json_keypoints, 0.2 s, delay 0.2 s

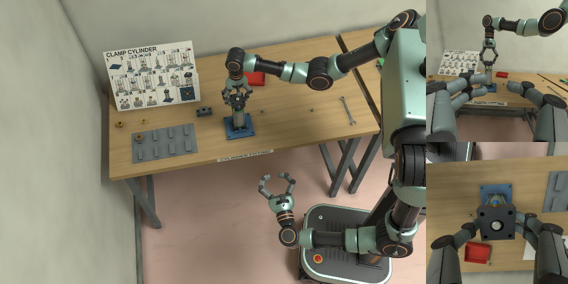R 619 -251 1058, 1 0 -100, 93 36 1, 54, tips 0 -36 145, 12 35 146, -12 36 146. L 422 94 1080, 37 -92 11, -93 -37 0, 29, tips 0 24 129, 12 -23 131, -12 -23 131. Base. Camera 395 754 2317, 19 -52 -84, -97 -21 -9
{"right": {"points": [618.0, -251.3, 1178.5, 584.1, -264.2, 1058.2, 653.3, -237.8, 1058.7], "thumb": [0.0, -35.7, 145.4], "index": [11.5, 35.4, 146.4], "middle": [-11.5, 35.5, 146.5]}, "left": {"points": [377.8, 205.2, 1067.7, 399.0, 85.2, 1080.4, 444.8, 103.4, 1080.3], "thumb": [0.0, 23.5, 129.2], "index": [11.5, -23.0, 130.6], "middle": [-11.5, -22.7, 130.5]}, "base": [0.0, 0.0, 0.000]}

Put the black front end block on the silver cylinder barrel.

{"right": {"points": [617.3, -251.0, 1176.6, 590.1, -261.3, 1056.4, 645.7, -240.1, 1056.7], "thumb": [0.0, -13.6, 139.5], "index": [11.5, 16.6, 142.4], "middle": [-11.5, 16.7, 142.5]}, "left": {"points": [377.6, 205.2, 1067.8, 399.0, 85.2, 1080.5, 444.5, 103.4, 1080.5], "thumb": [0.0, 23.6, 129.2], "index": [11.5, -22.4, 130.8], "middle": [-11.5, -22.6, 130.1]}, "base": [-0.1, 0.0, 0.000]}
